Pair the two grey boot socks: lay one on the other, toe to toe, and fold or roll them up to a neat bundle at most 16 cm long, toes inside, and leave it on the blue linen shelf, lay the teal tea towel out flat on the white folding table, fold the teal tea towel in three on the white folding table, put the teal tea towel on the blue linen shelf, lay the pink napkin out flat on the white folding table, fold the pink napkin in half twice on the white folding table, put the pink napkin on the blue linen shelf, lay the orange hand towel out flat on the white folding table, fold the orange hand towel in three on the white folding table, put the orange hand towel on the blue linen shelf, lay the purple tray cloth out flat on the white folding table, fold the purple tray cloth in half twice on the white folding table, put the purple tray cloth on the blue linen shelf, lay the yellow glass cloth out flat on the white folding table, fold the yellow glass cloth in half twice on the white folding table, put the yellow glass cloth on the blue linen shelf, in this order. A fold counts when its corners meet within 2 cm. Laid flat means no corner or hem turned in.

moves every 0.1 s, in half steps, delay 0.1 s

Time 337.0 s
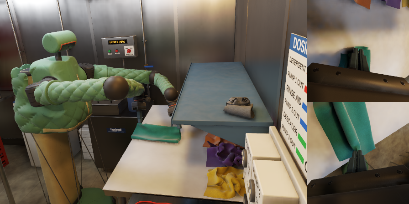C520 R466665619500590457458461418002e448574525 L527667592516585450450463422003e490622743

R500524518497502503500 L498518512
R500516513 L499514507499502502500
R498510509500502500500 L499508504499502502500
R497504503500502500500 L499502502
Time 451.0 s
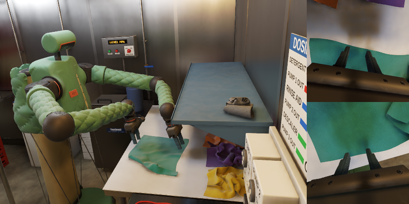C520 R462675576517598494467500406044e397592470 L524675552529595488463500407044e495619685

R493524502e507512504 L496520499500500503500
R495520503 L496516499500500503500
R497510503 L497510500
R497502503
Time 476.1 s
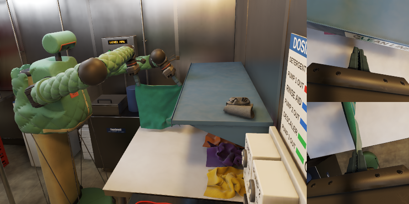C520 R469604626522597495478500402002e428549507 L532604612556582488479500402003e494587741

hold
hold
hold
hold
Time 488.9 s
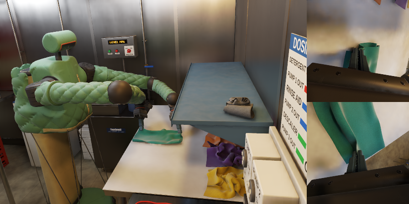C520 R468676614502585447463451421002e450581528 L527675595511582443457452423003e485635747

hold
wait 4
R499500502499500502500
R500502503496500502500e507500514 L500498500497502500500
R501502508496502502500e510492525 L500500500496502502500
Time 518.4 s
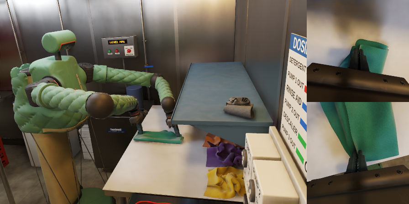C520 R467680612521597493469500405004e432584500 L524680593523597493471500404002e494622722

R496480502 L496476502
R497482503 L496482502
R499486502 L497488500
L497494500
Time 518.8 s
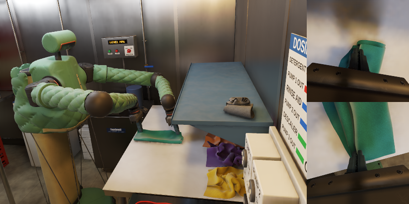C520 R467676612521598493469500405002e431582499 L524676594523597493471500404002e495621723

hold
hold
hold
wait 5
R497502500 L498502499
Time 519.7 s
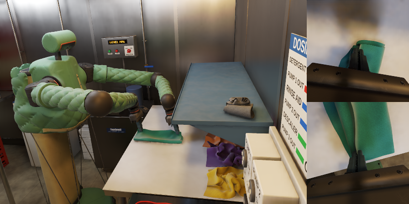C520 R467676612521598493469500405002e431582499 L524675594523597493471500404002e495620723

R497506500 L498506499
R497508500 L500510500
R499510502 L500514503
R499510502 L499512502
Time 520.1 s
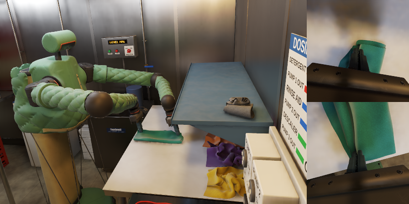C520 R467678612521598493469500405002e431583499 L524677594523597493471500404002e495621723

R496506502 L497508500
R496502502
L497500500
hold
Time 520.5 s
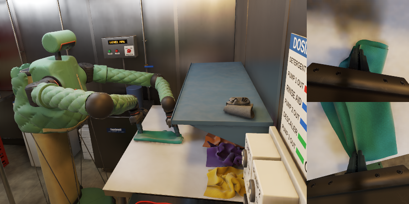C520 R467679612521598493469500405002e432584499 L524679594523597493471500404002e494623723

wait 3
R498500499 L498500499
R498502499
hold
R499500502
R499500502498500499514 L499500502500500500514
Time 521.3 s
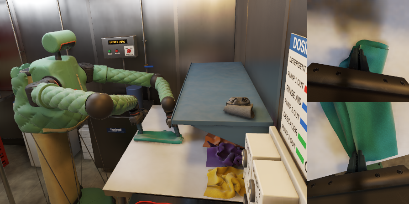C520 R467680612521598493469500405002e432584499 L524680593523597493471500404002e494623723

R497498500498500499505 L497498500500500500505
R497494500500500500504 L497496500500500500505
hold
R497498500 L497498500
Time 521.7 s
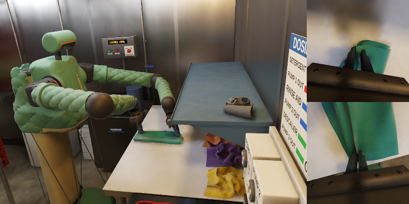C520 R467680612521598493469500405011e432584500 L524680594523597493471500404016e494623723

L500500500500500500493
R499500502 L500502500500500500504
R499500502 L497502500500500500509
R499502502 L497500500
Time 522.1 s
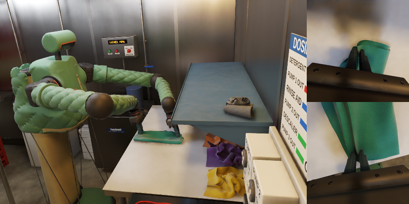C520 R467680612521598493469500405011e432584500 L525680593523597493471500404011e494623722

hold
R498500499500500500506 L497500500500500500506
R498500499
hold
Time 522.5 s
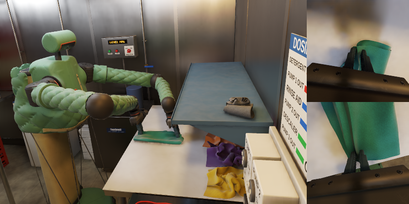C520 R467681612521598493469500405011e432585500 L524680594523597493471500404017e494623722

R499502502 L500500500
R499500502500500500506 L500500500500500500506
L497500500
R498500499500500500506 L497500500500500500506
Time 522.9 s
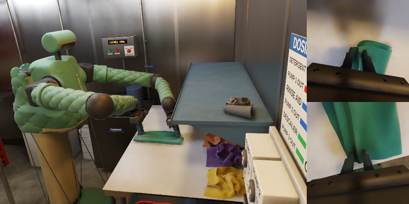C520 R467681612521598493469500405023e432585500 L525680594523597493471500404023e494623722

R498500499
R497500500500500500506 L497500500500500500506
hold
R499500502500500500506 L498500499500500500506
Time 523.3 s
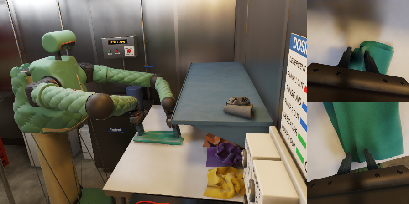C520 R467681612521598493469500405034e432585500 L525680594523597493471499404035e494623723

hold
R498500499501500498506 L497500500501500498506
hold
R497500500500500500506 L497500500500500500506
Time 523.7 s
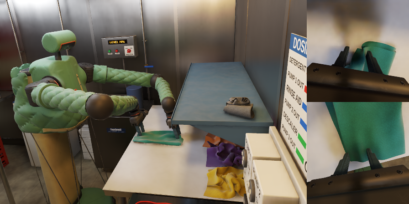C520 R467681612521598493469500405046e432585500 L525680593523597493471500404046e494623722

hold
hold
hold
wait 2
R500494500 L499496502
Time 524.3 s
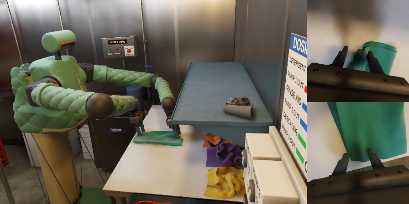C520 R467681612521598493470500405052e432585500 L525680593523597492471499404052e494623723

R500488500 L499492502
R499480502 L500484500500500497500
R497472500 L497474500
R497470500 L496468502
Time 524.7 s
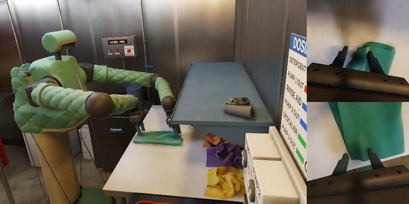C520 R468678612521598493470500405052e432584499 L525678594524597492471499404052e494623723

R500472500 L495468503500500497500
R503478500 L498470506
R504484498 L498472512500500500503
R508488494 L496472526500500500500
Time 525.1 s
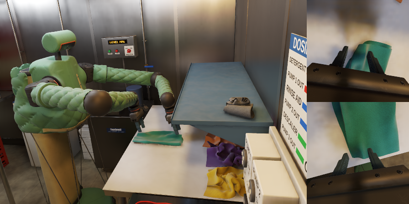C520 R468673612521598493469500405052e431581499 L524672595525597492471500404052e495620724

R509490489 L496472541498500499495
R508488488500500503500 L502472559
R509486487 L503472571501500498494e490486558
R514486483500498503500 L504468582
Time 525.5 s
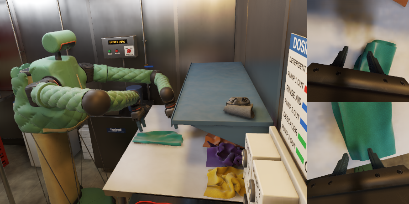C520 R470671609519598494469500405052e429580497 L525667605525596492471499404049e493618733

R517486480502498504500 L503466589
R519486477 L504470600e474486586
R518488476500500503500 L506474607
R517490477500500503500 L507476600500500500500
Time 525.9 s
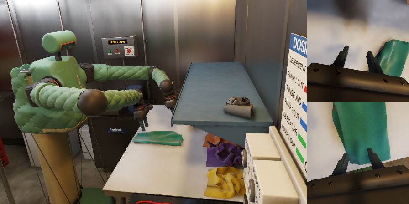C520 R475669605517598495470500404052e426579494 L526661625526596492471500404049e489614751

R517492477502498504500 L505474596501500498497e466486576
R513496479e492502491 L500474587501500498507
R511496478502500501500 L498474580
R508494481502500501500 L499478572
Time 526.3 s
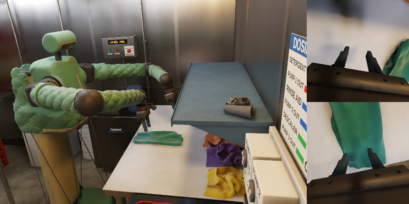C520 R478668600515599495471500404052e423578491 L527656646527596492471500404046e480610770

R506496487 L499484560
R505494491 L501488543
R502496494 L499492526
L497494510
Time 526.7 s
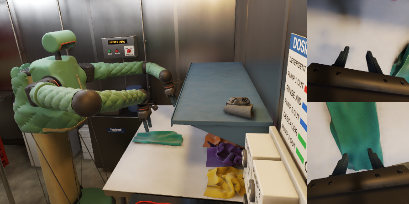C520 R480667598514599496471500404052e422578490 L527653658527596492471500404046e473607781

hold
hold
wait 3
R497498497 L497496497
hold
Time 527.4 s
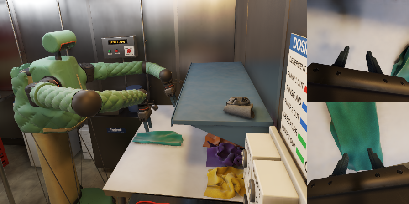C520 R480667598514599496471500404052e422578490 L527653659527596492471500404046e472607782

hold
hold
R503500497500500503503 L501494508
R510506495500498503509 L506490521
R519510490 L512486539
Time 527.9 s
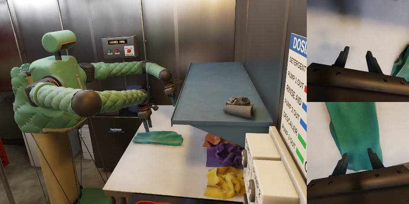C520 R481667597513599496471500404052e422578489 L527652659527596492471500404046e472607783

R526514488500498500506 L516482553
R531514485500496500500 L516480561
R533516483500496500503 L517480570e470488538
R529518485 L515480565
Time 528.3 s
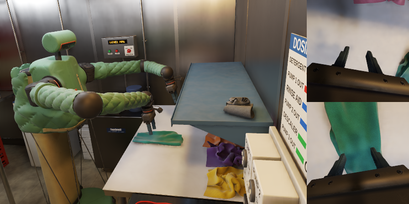C520 R487671595513599496474500404067e422580490 L531650670527596492471500404046e466605790

R522518490500498500500e514514512 L513478561
R516518493 L509478557
R510518498 L506478555500500503500
R507518495 L500478555
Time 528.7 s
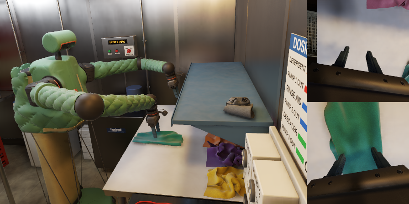C520 R492675593512599496475500403070e423582491 L534646684527596492471500404046e459602799

R508512494 L497476553502500504500
R504510495 L493480542
R500508497 L491486529
L493492515502500501500
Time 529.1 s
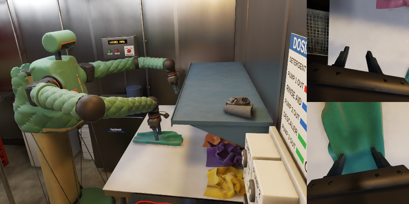C520 R494679592512599496475500403070e424584491 L534642695524597492471500404046e452600805

L496494505
hold
hold
hold
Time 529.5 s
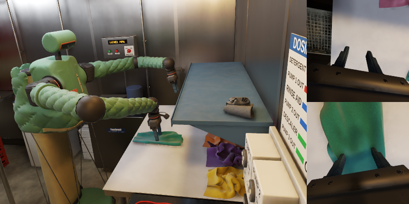C520 R494680592512599496475500403070e424585491 L534641697523597493471500404046e451600806

R496498499
R496500499
R498500499
R498500499
R499500502
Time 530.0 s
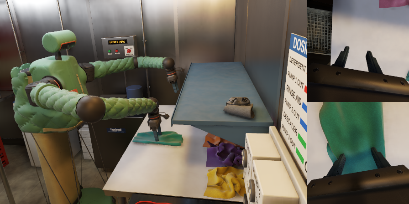C520 R494680592512599496475500403070e424585491 L534641697523597493471500404046e451600806

R498502506
R497500510
R494500516
R495500522
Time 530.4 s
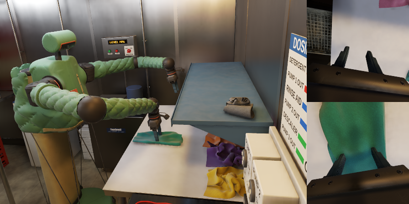C520 R494681594512599496475500403070e425586492 L534641697523597493471500404046e451600806

R494500526
R494500532500498500500
R491502535
R492502538
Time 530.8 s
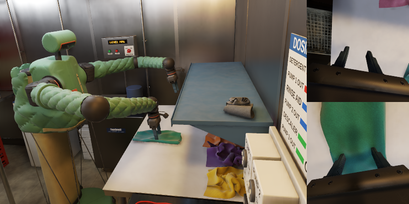C520 R493681600512599497476500403070e428586496 L534641697523597493471500404046e451600806

R492500540
R492502543
R491502545500498500500
R489502546
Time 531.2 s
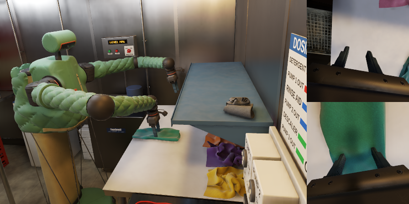C520 R492681608512599497476500403070e433587501 L534641697523597493471500404046e451600806

R490502549
R490502549
R488502548
R489502546500498500500
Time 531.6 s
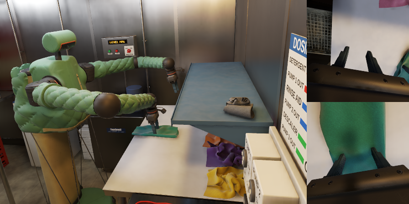C520 R491681619513599497477500403070e439588508 L534641697523597493471500404046e451600806

R491502548
R491502545
R491502542
R490502539
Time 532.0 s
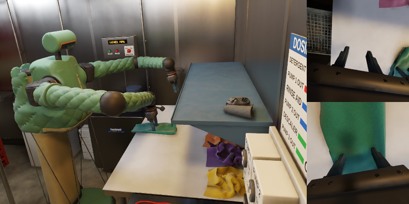C520 R489681629513599497477500403070e444589515 L534641697523597493471500404046e451600806

R492502538
R493502533498498499500
R492502530
R492502525
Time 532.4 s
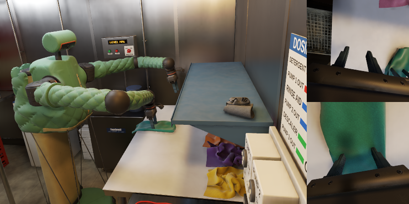C520 R488681637513599497478500402070e447590522 L534641697523597493471500404046e451600806

R493502518
R495502512
R496502507
hold
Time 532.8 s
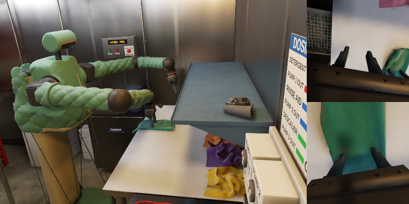C520 R487681642513599497478500402070e449591526 L534641697523597493471500404046e451600806

hold
R496502499
hold
R497502497499500502500
hold
R500500497
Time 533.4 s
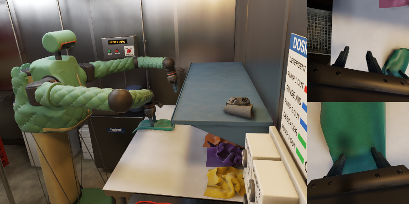C520 R487681642513599497478500402070e450591526 L534641697523597493471500404046e451600806

R504500495
R508500494
R510500495
R511500493
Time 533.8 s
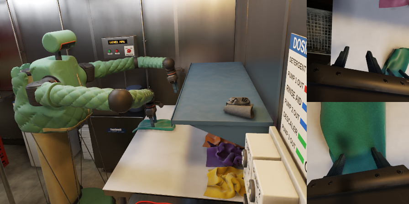C520 R488681642513599497478500402070e450591526 L534641697523597493471500404046e451600806

R510500495
R510498495
R507498495
R504500495
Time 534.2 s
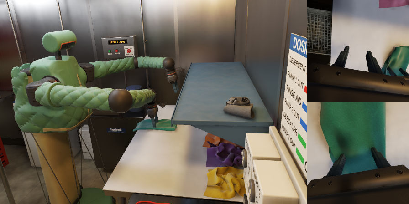C520 R491681641512599497478500402070e450591526 L534641697523597493471500404046e451600806

hold
hold
hold
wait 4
R496484499500502500500
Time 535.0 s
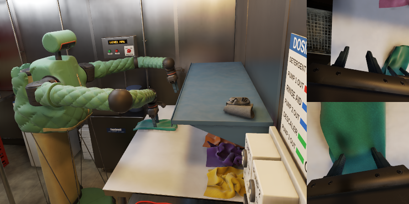C520 R492681641512599497478500402070e450591526 L534641697523597493471500404046e451600806

R496470499500504500500
R493458499500506500500
R488454498500508500500
R487462500501510498500
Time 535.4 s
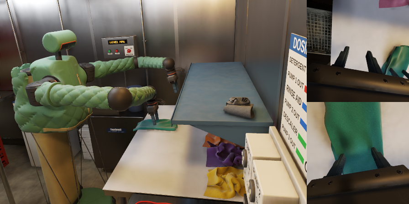C520 R491675641512599497475500403070e449588526 L534641697523597493471500404046e451600806

R486474504503514500503
R488478508506518500500
R487478512508520499496
R484482513510522498500
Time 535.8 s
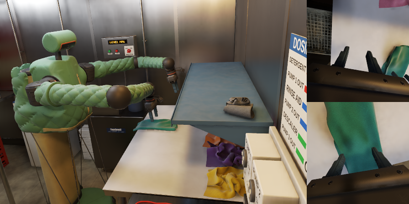C520 R489669642513599498464503407073e449586525 L534641697523597493471500404046e451600806

R480482514511526496500
R479482516515530495500
R479484516515530495496
R477484515516532493500
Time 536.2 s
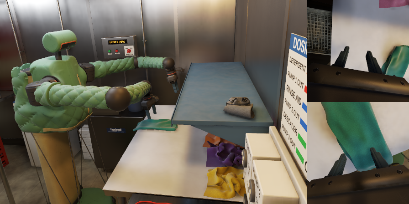C520 R485666646516599505446513417062e448587523 L534641697523597493471500404046e451600806

R478484513516532490500
R477486515516532490500
R474488515515532489500
R474490515515532489500e502518501
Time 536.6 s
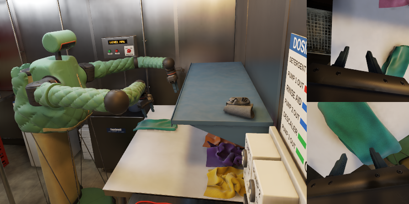C520 R481663649524596512429526434062e446590520 L534641697523597493471500404046e451600806

R474494515513530488503
R472496511512528486500
R472498508512528486500
R472498508510528485495
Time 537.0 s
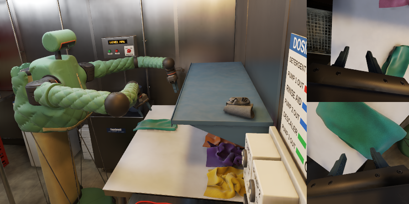C520 R475662652536592514419538455065e447593520 L534641697523597493471500404046e451599806

R469502508510528485500
R467506508509528484500e512524523
R465508507506528484500
R465510507506528484500
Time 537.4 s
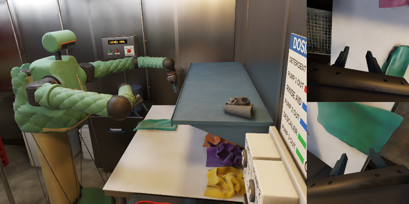C520 R469664654549586511417550476060e448598523 L534641697523597493471500404046e451600806

R467510508507528482500
R468514507506528481500
R468512507503526481500
R471512507501524483500
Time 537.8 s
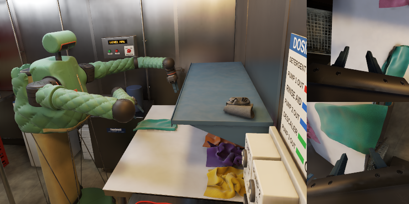C520 R462667655561579503421561495060e451605531 L534641697523597493471500404046e451600806

R473516504500522482500e520506554
R479524500499520483500e523480559
R482532500499518483500e525468566
R483546499497516485500e524468573
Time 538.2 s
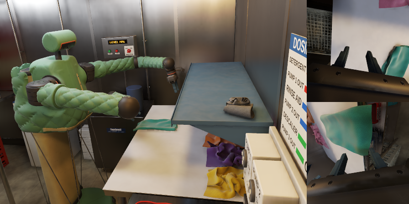C520 R458672656571570493430571507060e456606543 L534641697523597493471500404046e451599806

R487548497497516485500e523462580
R488546498498514487500e521464573
R490532499498508493500e513470559
R494514498498504496500
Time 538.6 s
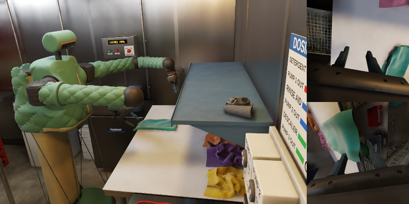C520 R455682656577562484439578513060e461599560 L534641697523597493471500404046e452600806

R497502497
hold
hold
R503498500e502484504
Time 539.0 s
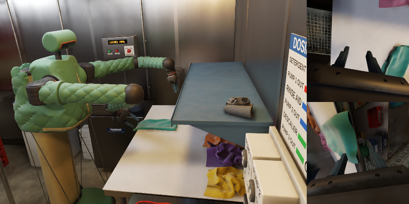C520 R455683656577561483440579513060e462597564 L534641697523597493471500404046e452599806

R510498498e502466510
R517498496e502454510
R521496494
R519496493500502503500e498482490
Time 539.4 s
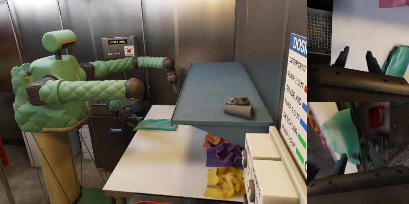C520 R458683656577561483440579513060e462590566 L534641698523597493471500404046e451599806

R521494491500502503503
R518496491500500500500
R514496493500500500494
R510494495
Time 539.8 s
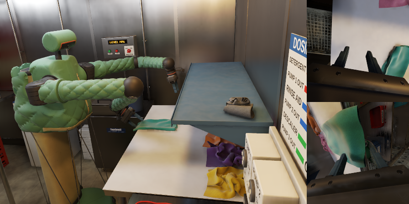C520 R463683654576562482439578514063e462587564 L534641697523597493471500404046e452599806

R505494497500500500489
R503494497
R500492497501500498493
R497492497
